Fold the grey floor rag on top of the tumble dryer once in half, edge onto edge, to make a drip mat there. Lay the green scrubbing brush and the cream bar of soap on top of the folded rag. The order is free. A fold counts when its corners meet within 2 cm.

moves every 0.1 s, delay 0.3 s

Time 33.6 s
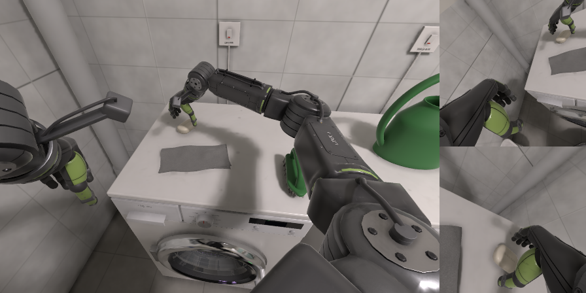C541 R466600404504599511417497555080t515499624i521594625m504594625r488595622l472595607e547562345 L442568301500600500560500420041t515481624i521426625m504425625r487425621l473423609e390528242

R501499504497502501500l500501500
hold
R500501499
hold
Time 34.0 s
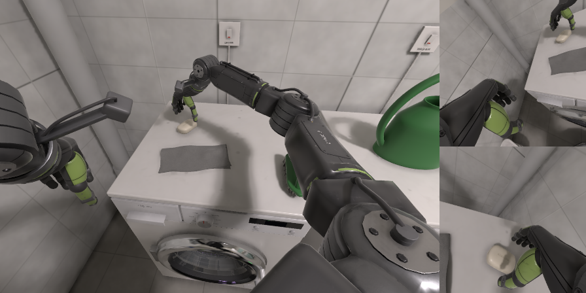C541 R467599408500600500420500560080t515499624i521594625m504594625r488595622l473595607e542561345 L442568301500600500560500420041t515481624i521426625m504425625r487425621l473423609e390528242

hold
hold
R500510499500501500500
R500519500
R500522500500501500500
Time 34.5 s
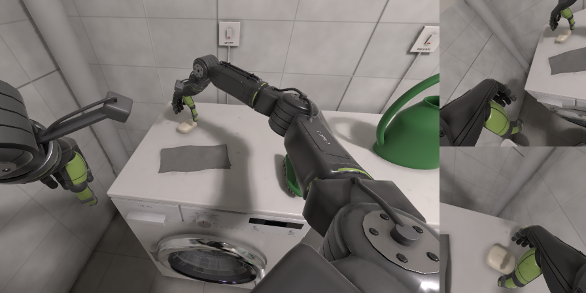C541 R467599408500600500420500560080t515499624i521594625m504594625r488595622l472595607e542561345 L442568301500600500560500420041t515481624i521426625m504425625r487425621l473423609e390528242

R500521500
R500519499
R500516499
R500509499
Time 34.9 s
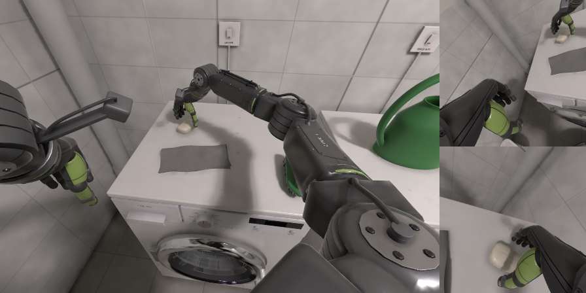C541 R466608409500600500421500561080t515499624i521594625m504594625r488595622l472595607e542565345 L442568301500600500560500420041t515481624i521426625m504425625r487425621l473423609e390528242

hold
hold
Rt500504500i500495500m500495500r500495500l500495502
hold
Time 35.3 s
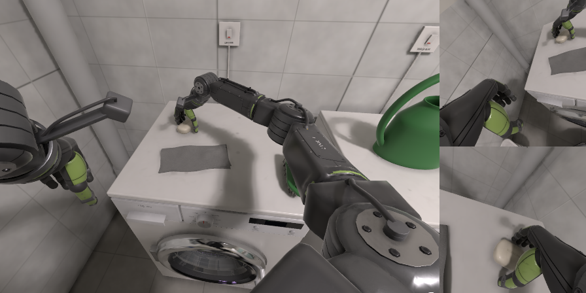C541 R466613409500600500421500561080t515499624i521594625m504594625r488595622l472595607e542567345 L442568301500600500560500420041t515481624i521426625m504425625r487425621l473423609e390528242

Rt500504500i500495500m500495500r500495500l500495502
Rt500504500i500495500m500495500r500495500l500495501
Rt500504500i500495500m500495500r500495500l500496500
Rt500504500i500495500m500495500r500495500l500497500
Rt500504500i500495500m500495500r500495500l500497499
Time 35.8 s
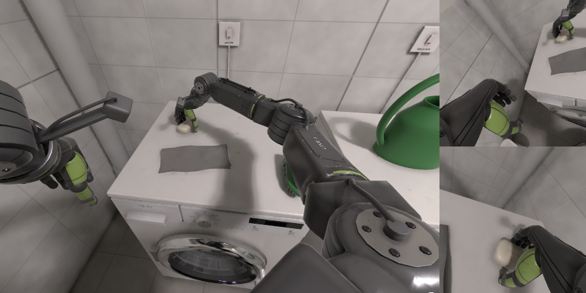C541 R466613409500600500421500561068t515504625i521587625m504587625r488587622l473587610e542567345 L442568301500600500560500420041t515481624i521426625m504425625r487425621l473423609e390528242

Rt500504500i500495500m500495500r500495500l500496500
Rt500504500i500495500m500495500r500495500l500496500
Rt500504500i500495500m500495500r500495500l500495500
Rt500504500i500495500m500495500r500495500l500495500
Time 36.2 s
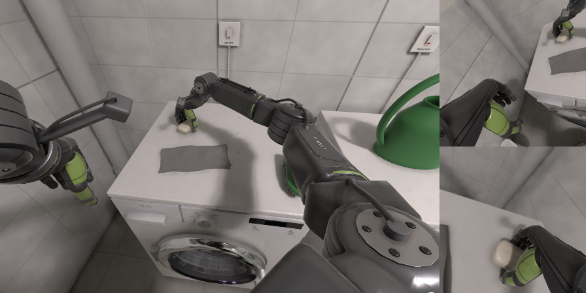C541 R466613409500600500421500561058t515509625i521582625m504582625r488582622l473583609e542567345 L442568301500600500560500420041t515481624i521426625m504425625r487425621l473423609e390528242

Rt500499500i500499500m500500499r500495500l500495500
Rt500506500i500499500m500499500
Rt500512499i500496499m500498499r500499500
Rt501517498i500493499m500496499r500498500
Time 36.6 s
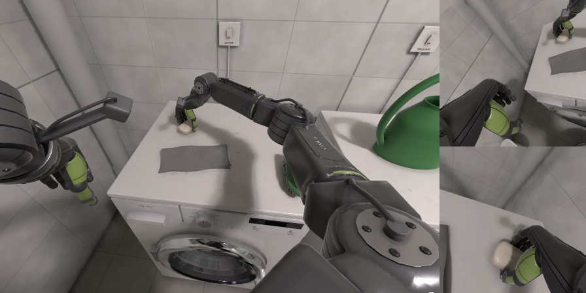C541 R466613409500600500421500561054t515509625i521578625m504578625r488577622l473577609e542567345 L442568301500600500560500420041t515481624i521426625m504425625r487425621l473423609e390528242

Rt500515498
R500499499t500515498i500491499m500494499r500496499l500498500
R500491499
R500481499e501489501
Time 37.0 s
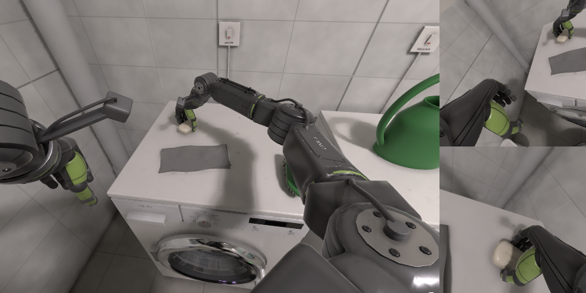C541 R467613409500600500421500561051t516512624i521578625m504578625r488577622l473575609e542567345 L442568301500600500560500420041t515481624i521426625m504425625r487425621l473423609e390528242

R500478499e501487501
R500479499
R500488498
hold
